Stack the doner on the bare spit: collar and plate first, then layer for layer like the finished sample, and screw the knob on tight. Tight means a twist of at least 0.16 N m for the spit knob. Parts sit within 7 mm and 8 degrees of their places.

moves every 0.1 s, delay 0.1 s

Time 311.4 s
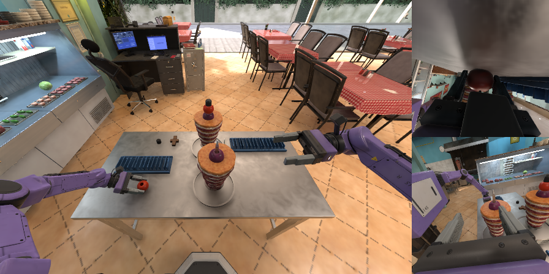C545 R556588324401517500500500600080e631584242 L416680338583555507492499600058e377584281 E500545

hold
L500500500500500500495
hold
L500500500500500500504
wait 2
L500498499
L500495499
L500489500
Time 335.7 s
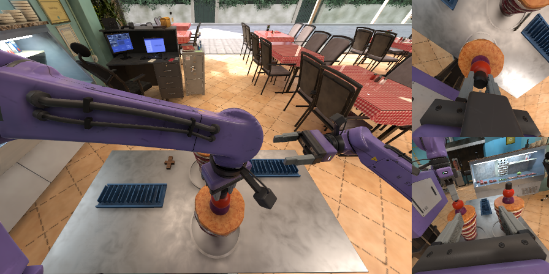C545 R556588324401517501501500600080e631584243 L508596293500600502593500536030e430515272 E500545

L500503501499556500500e489522531
L501503501499556500500e491524530
L501503501500556500500e493525529
L501503501500556500500e494526528
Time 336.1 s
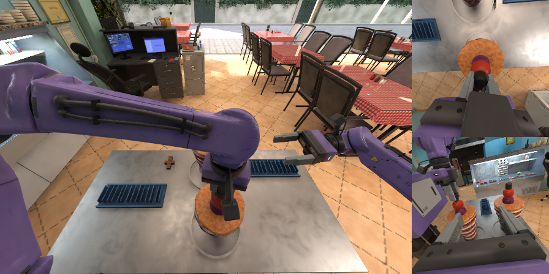C545 R556588324401517501501500600080e631584243 L509596293500600501594500465030e426523283 E500545

L501503501500556500500e495527526
L501503500500556500500e497528525
L501503500500556500500e499529523
L501503500500552500500e500527521
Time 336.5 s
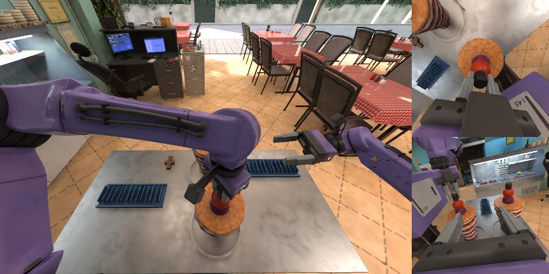C545 R556588324401517501501500600080e631584242 L509596292501600501548500412030e424532292 E500545

L501503500500536500500
hold
hold
hold
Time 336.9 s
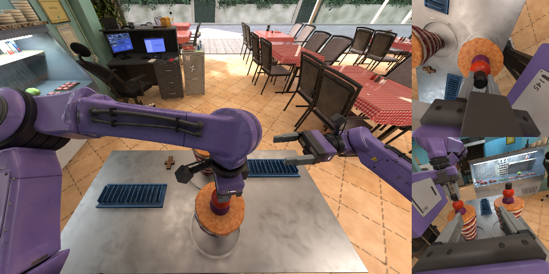C545 R556588324401517501500500600080e631584242 L509596292501600500510500400030e424539298 E500545

L501503500500520500500
L501503500500540500500e502522514
L501503500500552500500e503530517
L501503500500554500500e505531517
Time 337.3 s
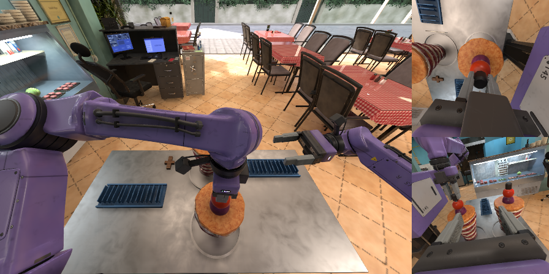C545 R556588324401517501500500600080e631584242 L508596292501600500479500402030e424542300 E500545

L501503500500554500500e506531515
L501503500500555500500e507531514
L501503500500555500500e507531513
L501503500500554500500e508531511
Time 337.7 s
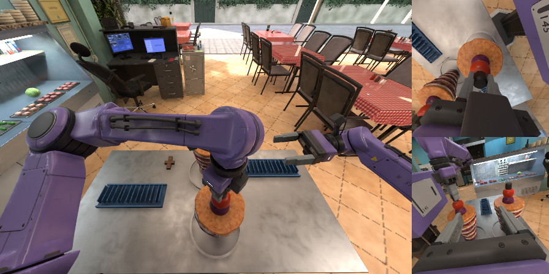C545 R556588324401517501500500600080e631584242 L508596291500600499421500439030e426553305 E500545

L501503500500554500500e509531510
L501504500500554500500e509531508
L501504500500555500500e510531507
L501504499500555500500
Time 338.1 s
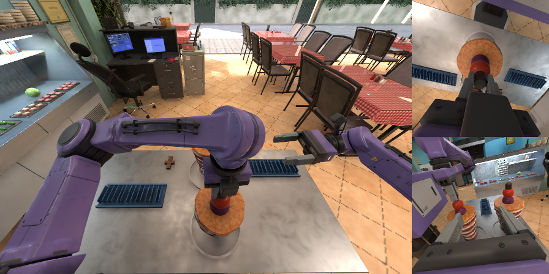C545 R556588324401517501500500600080e631583242 L507596292500600500400500503030e429563309 E500545

L501504500499555500500e506518504
L501504500499554500500e503509502
L501504499500554500500e500503501
L501503499500555500500e501504500
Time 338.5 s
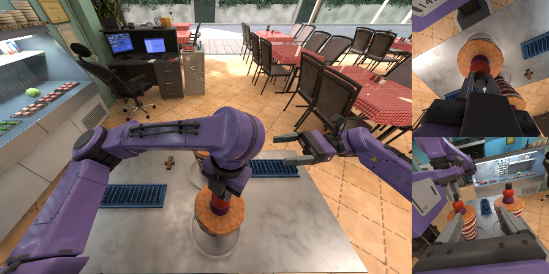C545 R556588324401517501500500600080e631584243 L507597292499600500425500567030e431570310 E500545

L501503500500555500500e501505500
L501504500500551500500e501504500
L501504500500535500500
L501503500500517500500
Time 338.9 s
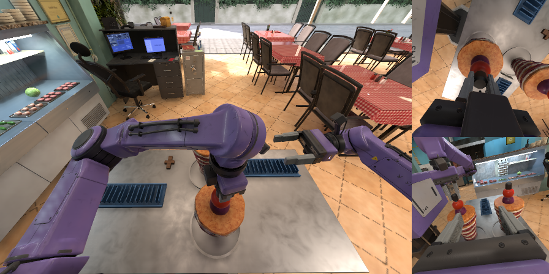C545 R556587324401517500500500600080e631584243 L507596293499600500483500598030e431570310 E500545

hold
hold
hold
L501504500500500500515
L501504500500500500514
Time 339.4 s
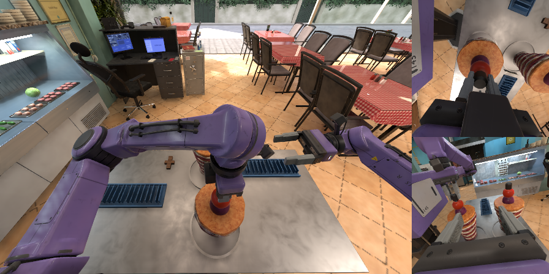C545 R556587324401517500500500600080e631584242 L507596293499600500491500600030e432570310 E500545

hold
hold
L499499499500489500500
L499499499500467500500
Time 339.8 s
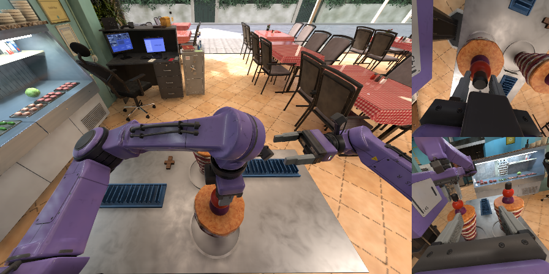C545 R555587324401517500500500600080e631584242 L507597293499600500491500600044e431571310 E500545

L499499500500448500500e490473495
L500500501500439500500e490469493
L500500500500438500500e490468491
L499500500500438500500e491467489
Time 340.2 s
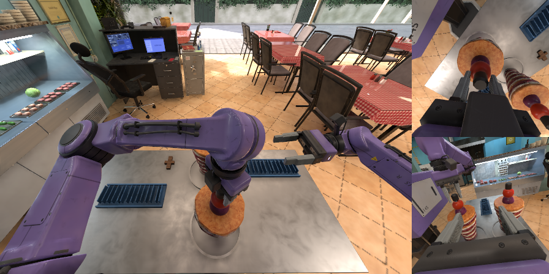C545 R556588324401517500500500600080e631584242 L507597292499600500440500580044e428563308 E500545

L499499500500438500500e491467487
L500499500500438500500e493467486
L500499500500439500500e494467484
L500499500500439500500e495468482
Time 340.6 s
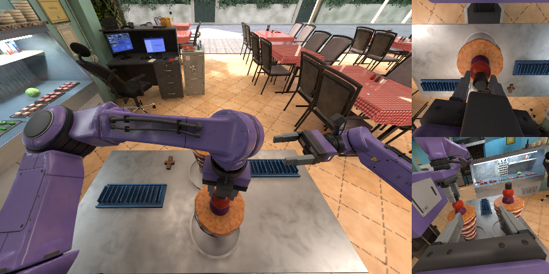C545 R556588324401517500500500600080e631584242 L507597291499600499401499511044e425550304 E500545

L499499500500438500500e496468481
L500499500500438500500e498469479
L500499500500438500500e500469478
L500499500500438500500e502470476
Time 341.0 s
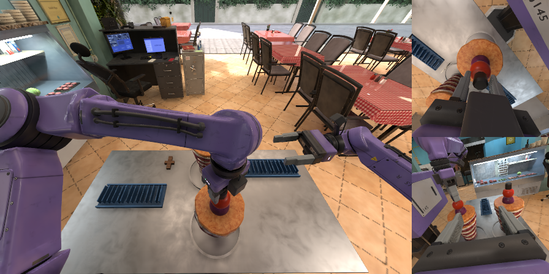C545 R556588324401517500500500600080e631584242 L508597291500600499423499436044e424538297 E500545

L500499500500438500500e503470474
L500500500500438500500e505472473
L500500500500439500500e507473471
L500500500500439500500e508474470
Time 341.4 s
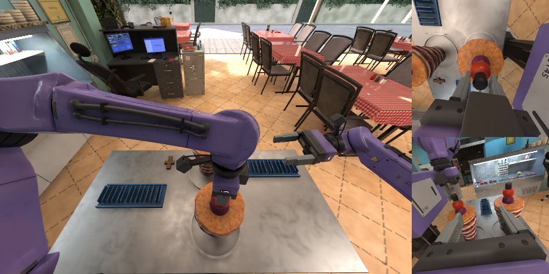C545 R556588324401517500500500600080e631584242 L509597292501600499493500400044e425527287 E500545

L500499500500438500500e510475469
L499499499500438500500e512477468
L499499500500438500500e511482471
L499500500500439500500e508489481
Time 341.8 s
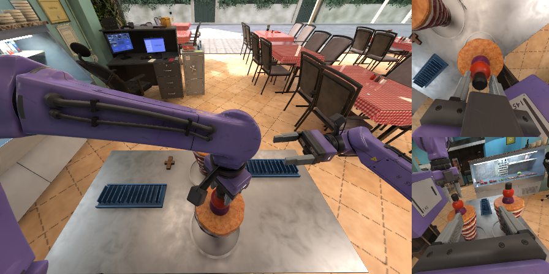C545 R556588324401517500500500600080e631584242 L509597292501600500568500426044e429517276 E500545

L500500500500438500500e503497494
L500500500500438500500e501500499
L500500500500438500500e501500499
L500500500500438500500e501499498
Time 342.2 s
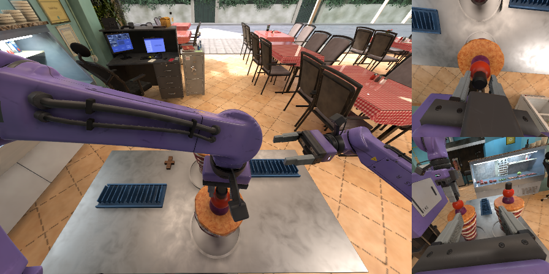C545 R556588324401517500500500600080e631584242 L508597293500600501600500498044e431515271 E500545

L500500500500438500500e505494490
L500500500500438500500e512489478
L500499500500450500500e513489475
L500499500501472500500
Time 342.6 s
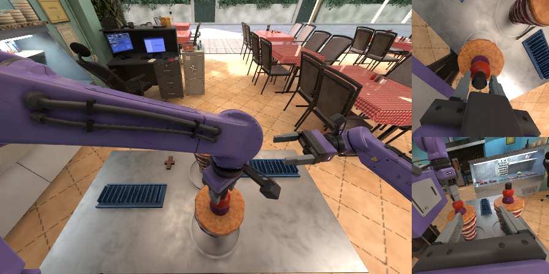C545 R556588324401517500500500600080e631584242 L508597293499600500571500571044e433513267 E500545

hold
L499500500500499500500
hold
L500500500
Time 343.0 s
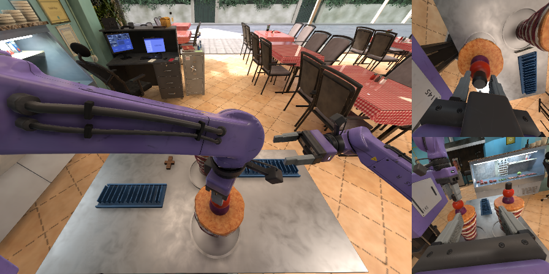C545 R556588324401517500500500600080e631584242 L507597293499600501551500586044e435511263 E500545

L501500500500500500496
hold
L500500500500500500496
hold
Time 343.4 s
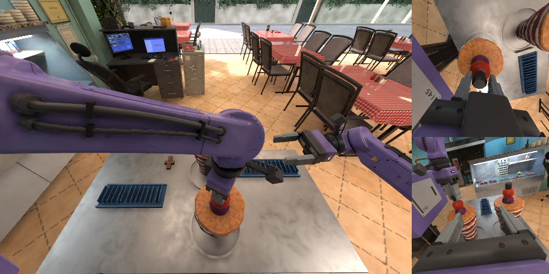C545 R556588324401517500500500600080e631584242 L508597293499600501551500586040e435511263 E500545

L499500500500500500496
hold
L500500501500500500496
hold
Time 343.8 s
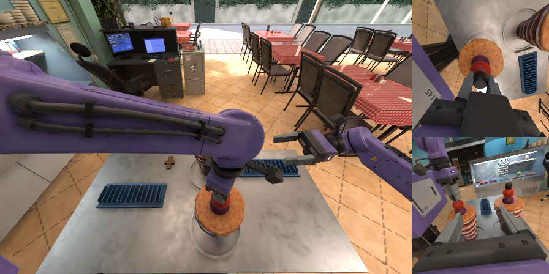C545 R556588324401517501500500600080e631584243 L508597293499600501551500586032e435511263 E500545

L500500501500500500496
hold
L500501501500512500500
L500501501500533500500
L500502501500551500500e485514531
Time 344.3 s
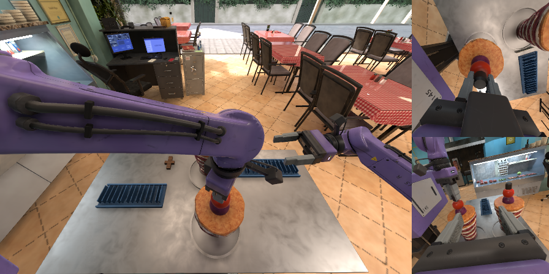C545 R556588324401517501500500600080e631584243 L507597293499600501554500584031e435511264 E500545

L500502501500559500500e483519536
L500502501500560500500e484521537
L500502501500561500500e486523535
L501502501499561500500e488524533
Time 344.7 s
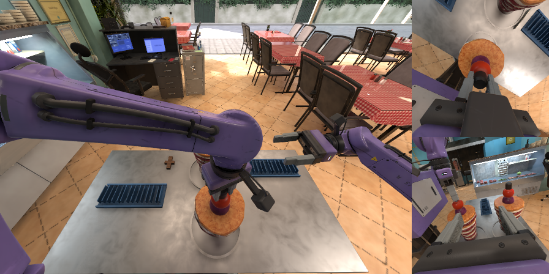C545 R556588324401517501501500600080e631584243 L508597293500600501595500530031e429517275 E500545

L501501501499561500500e490526532
L501501501499561500500e492528530
L501501501500561500500e493529529
L501501501500561500500e495530527
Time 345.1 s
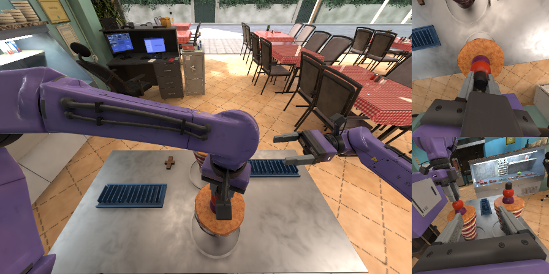C545 R556588324401517501501500600080e631584242 L509597293501600501589500454031e426526287 E500545

L501502501500561500500e497530526
L501502501500561500500e499531525
L501502501500561500500e501532523
L501502500500561500500e502532521
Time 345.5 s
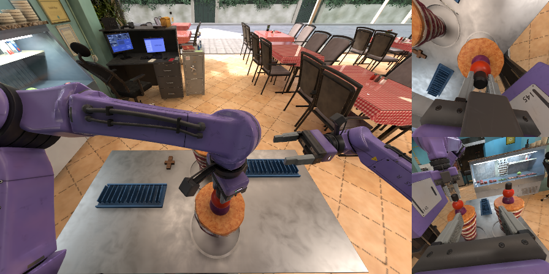C545 R556588324401517501501500600080e631584242 L509597292501600500530500405031e424537296 E500545

L501502500500561500500e503533519
L501502500500561500500e505533518
L501502500500561500500e506534516
L501502500500561500500e507534515
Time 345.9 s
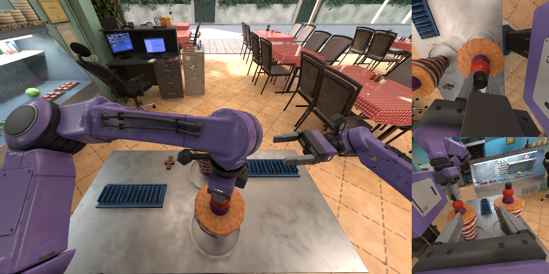C545 R556588324401517501501500600080e631584242 L508597291501600500454500411031e425549303 E500545

L501502500500561500500e508534513
L501502500500561500500e509534511
L501502500499562500500e510534509
L501502500499562500500e511533508
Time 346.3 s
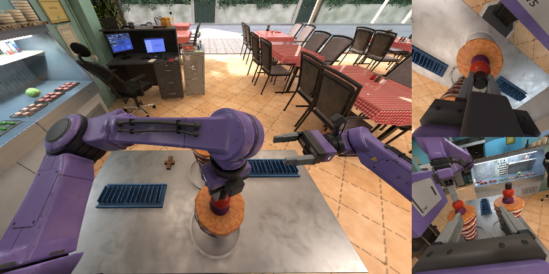C545 R556588324401517501501500600080e631584242 L507597291500600500405500470031e428560308 E500545

L501502499500561500500e510528506
L500502499500561500500e507519504
L500501499500561500500e503507501
L500501499500561500500e500503501
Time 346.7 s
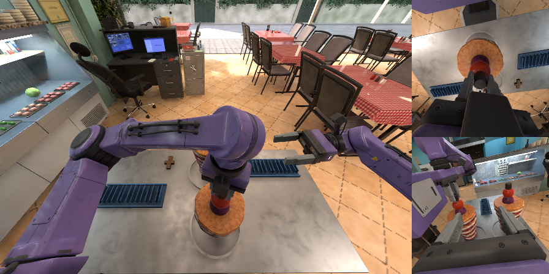C545 R556587324401517501500500600080e631584242 L507597292499600500411500546031e431569310 E500545

L500501500500561500500e500502500
L500502500500561500500e501503500
L500502500500561500500e501503500
L500502500500561500500e500501500
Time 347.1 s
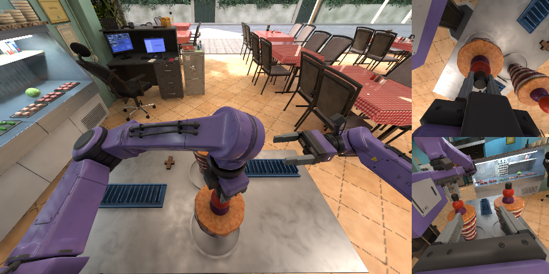C545 R556587324401517501500500600080e631584242 L507596293499600500470500595031e431570310 E500545

L500502500500561500500e501504501
L500502501500549500500e502506501
L500502501500528500500e502506501
Le502504500
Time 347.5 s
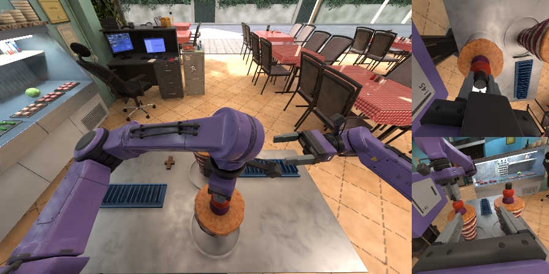C545 R556588324401517500500500600080e631584242 L507597293500600501543500590031e431572310 E500545

L500502501500502500500
hold
hold
L500502501500500500514
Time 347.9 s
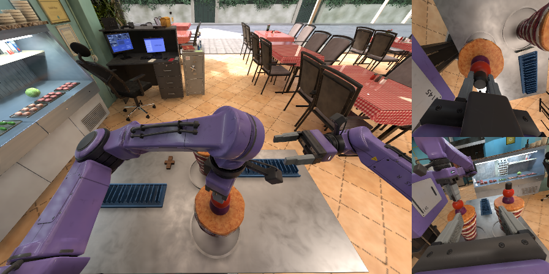C545 R556587324401517501500500600080e631584243 L507597293500600501552500586031e432572310 E500545

hold
hold
hold
L500499499500488500500
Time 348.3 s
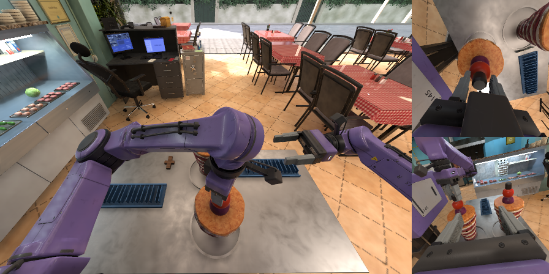C545 R556588324401517500500500600080e631584242 L507597293500600501552500586045e432572310 E500545

L499499499500467500500
L499499500500449500500
L499499500500441500500e490470494
L500499500500440500500e491470493
